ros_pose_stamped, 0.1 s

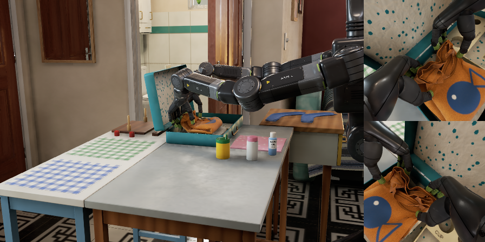R 657 -87 85, -35 26 -90, 89 38 -24, 32, tips 15 23 124, 21 71 125, 4 70 126, -13 71 122, -27 72 110. L 649 19 84, -35 -25 -90, -88 41 23, 36, tips 15 -21 124, 21 -72 125, 4 -72 125, -13 -73 121, -28 -75 109. Base. Camera 92 1587 460, 34 -91 -22, -94 -35 -2
right_pose: {position: {x: 0.6570, y: -0.0873, z: 0.0849}, orientation: {x: -0.558, y: -0.799, z: -0.007, w: 0.224}}
right_gripper: {position: 0.0324}
right_thumb: {thumb_x: 0.0146, thumb_y: 0.0231, thumb_z: 0.1243}
right_index: {index_x: 0.0212, index_y: 0.0707, index_z: 0.1252}
right_middle: {middle_x: 0.0038, middle_y: 0.0703, middle_z: 0.1256}
right_ring: {ring_x: -0.0129, ring_y: 0.0709, ring_z: 0.1219}
right_little: {little_x: -0.0270, little_y: 0.0717, little_z: 0.1096}
left_pose: {position: {x: 0.6492, y: 0.0188, z: 0.0842}, orientation: {x: 0.544, y: -0.809, z: 0.005, w: 0.223}}
left_gripper: {position: 0.0358}
left_thumb: {thumb_x: 0.0147, thumb_y: -0.0214, thumb_z: 0.1243}
left_index: {index_x: 0.0210, index_y: -0.0724, index_z: 0.1254}
left_middle: {middle_x: 0.0039, middle_y: -0.0721, middle_z: 0.1250}
left_ring: {ring_x: -0.0130, ring_y: -0.0727, ring_z: 0.1213}
left_little: {little_x: -0.0278, little_y: -0.0749, little_z: 0.1093}
base: {forward: 0.0000, left: 0.0000, turn_left: 0.000}

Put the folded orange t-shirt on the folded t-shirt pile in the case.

right_pose: {position: {x: 0.6562, y: -0.0903, z: 0.0934}, orientation: {x: -0.559, y: -0.801, z: -0.010, w: 0.216}}
right_gripper: {position: 0.0389}
right_thumb: {thumb_x: 0.0146, thumb_y: 0.0211, thumb_z: 0.1243}
right_index: {index_x: 0.0212, index_y: 0.0718, index_z: 0.1252}
right_middle: {middle_x: 0.0038, middle_y: 0.0723, middle_z: 0.1256}
right_ring: {ring_x: -0.0128, ring_y: 0.0729, ring_z: 0.1219}
right_little: {little_x: -0.0280, little_y: 0.0747, little_z: 0.1096}
left_pose: {position: {x: 0.6496, y: 0.0191, z: 0.0918}, orientation: {x: 0.543, y: -0.810, z: 0.010, w: 0.221}}
left_gripper: {position: 0.0419}
left_thumb: {thumb_x: 0.0147, thumb_y: -0.0194, thumb_z: 0.1243}
left_index: {index_x: 0.0210, index_y: -0.0734, index_z: 0.1255}
left_middle: {middle_x: 0.0039, middle_y: -0.0741, middle_z: 0.1250}
left_ring: {ring_x: -0.0130, ring_y: -0.0747, ring_z: 0.1213}
left_little: {little_x: -0.0278, little_y: -0.0769, little_z: 0.1093}
